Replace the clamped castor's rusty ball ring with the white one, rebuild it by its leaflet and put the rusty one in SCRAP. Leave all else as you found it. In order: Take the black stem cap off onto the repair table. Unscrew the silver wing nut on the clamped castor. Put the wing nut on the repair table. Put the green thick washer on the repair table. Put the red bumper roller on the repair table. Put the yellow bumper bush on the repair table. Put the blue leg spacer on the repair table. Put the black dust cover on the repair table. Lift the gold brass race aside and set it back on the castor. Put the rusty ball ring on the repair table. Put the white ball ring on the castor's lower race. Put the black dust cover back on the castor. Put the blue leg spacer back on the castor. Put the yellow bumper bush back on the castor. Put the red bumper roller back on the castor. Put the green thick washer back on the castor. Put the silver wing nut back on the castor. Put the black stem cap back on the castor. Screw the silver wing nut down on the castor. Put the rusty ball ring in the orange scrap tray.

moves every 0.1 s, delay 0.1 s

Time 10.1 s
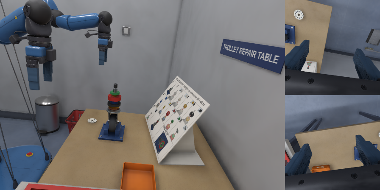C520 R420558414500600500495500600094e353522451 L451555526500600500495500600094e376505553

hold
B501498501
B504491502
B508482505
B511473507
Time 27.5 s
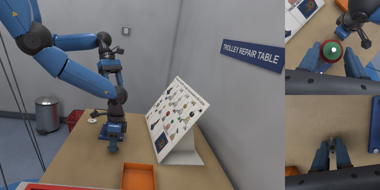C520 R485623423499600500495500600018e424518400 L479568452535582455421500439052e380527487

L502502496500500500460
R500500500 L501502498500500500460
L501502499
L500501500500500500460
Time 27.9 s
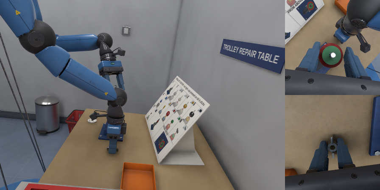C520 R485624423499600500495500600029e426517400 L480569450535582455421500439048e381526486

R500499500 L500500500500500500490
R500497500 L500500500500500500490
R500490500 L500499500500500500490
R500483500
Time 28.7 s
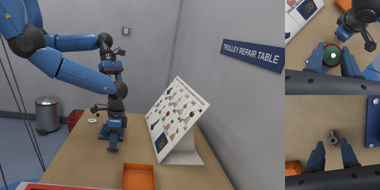C520 R485616423499600500495500600034e419521397 L481569450535582455421500439037e381526486

L500477500
L500481499
L500489499
L500496500
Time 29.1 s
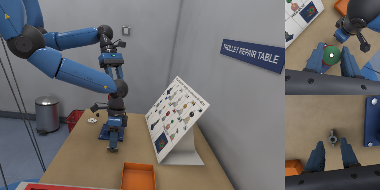C520 R485616423499600500495500600034e419521397 L480560450535582455421500439037e382526486

hold
hold
R498495501502505501536 L491499503
R497489502504512503500 L480499506
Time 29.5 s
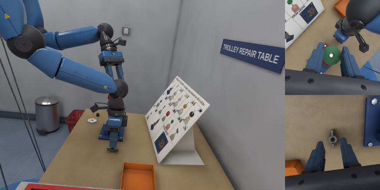C520 R485616423499600500496500600034e419521397 L480559451535582455421500439037e382526486

R494483503506520505500 L466500510
R492478505508526506500 L456503513
R491475507509529507500 L455513514
R492475507509530508500 L460524513
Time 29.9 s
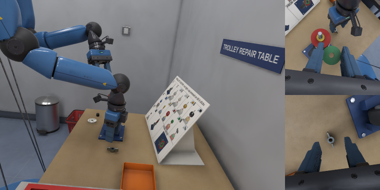C520 R482607425493599512529491595057e415523394 L464560455535582455421500439037e369528488

R494475506509530508500 L471536509
R494476506510529508500 L481544507
R495477506510529508500 L488548506
R496476506509530507500 L490549505
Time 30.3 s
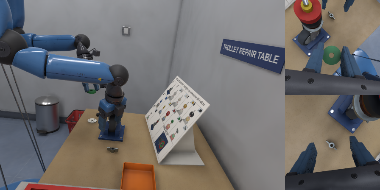C520 R479596428490595529570485570070e409525391 L452577459535582455421500439037e353529489

R496475505509530507500 L489548504
R495475505509529508500 L489548504
R496475506510529508500 L489548504
R496475507510530507500 L490547505
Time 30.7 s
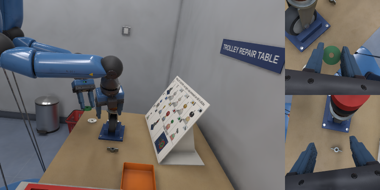C520 R477585430497589545595488530070e402527388 L448599460535582455421499439037e351528489

R497476507509529507500 L492546504
R498478509508526507500 L494542503
R499482516506520505500 L496531502
R501487524505514503500 L498519501500500500515
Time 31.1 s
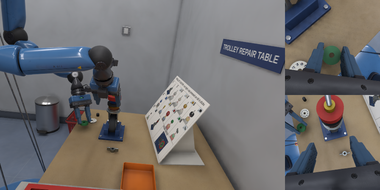C520 R476575434509583555599498488070e393528385 L445618462535582455421500439037e355529489

R505496534 L499509500
R509504541 L500503500
R509507536500500500500
R507506525500500500460
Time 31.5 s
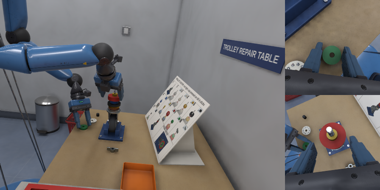C520 R478574449512582556598500479070e395528388 L444622462535582455421500439050e358529489

R504504513500500500460
R502503504500500500460
L499499499
R500500500500500500460 L499496499
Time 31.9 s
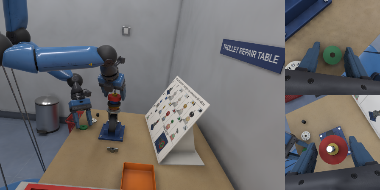C520 R480576454512582556598500479061e399527390 L445622462535582455421500439052e358529489

R500500500500500500460 L499486500
R500500501500500500490 L500474501500500500482
R500500500500500500490 L504463505
R499499500500500499490 L508456510
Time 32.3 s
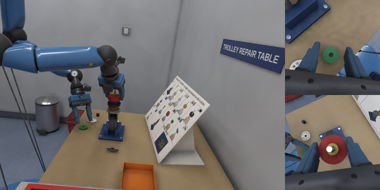C520 R480576455512582556598501479056e399527390 L444614462535582455421500439051e354529489

R499498500 L513455514
R500495500500500500500 L517456517
R500488500 L519456518
R500480500 L519456519
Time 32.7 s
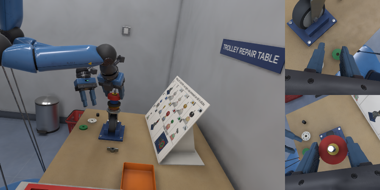C520 R479574455512582556598500479056e399527390 L450594469535582455421500439034e352528488

R500472500 L518457519
R500466499 L517458517
R500472499 L513467513
R500482500 L509477509
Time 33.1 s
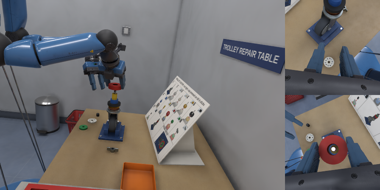C520 R479562454512582556598500479056e400527390 L458575477535582455421500439034e358529488

R500492500 L504489504
R500497500 L501497501
hold
hold
R495500493 L504500493
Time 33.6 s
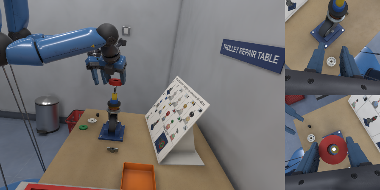C520 R479559454512582556598500479056e401527391 L459571479535582455421500439034e361529489

R489500483 L509501486
R481501471 L515502476
R476504463 L520503469
R476513463 L523503466
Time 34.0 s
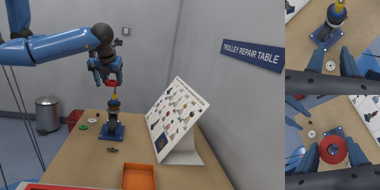C520 R475559447512582556598500479056e395528387 L463572473535582455421500439034e364529489

R479524468 L525502466
R486536479 L526503468
R492545490 L524504470
R495549495 L518505477
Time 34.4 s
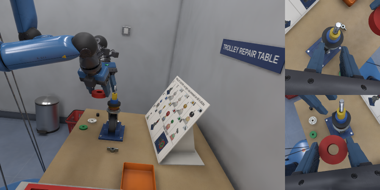C520 R466569433512582557598500479056e382529383 L474573458535582455421500439034e375528488

R497550496 L512505485500500499466
R498549497 L506503492
R497548496 L502501497
R497548496 L500501499
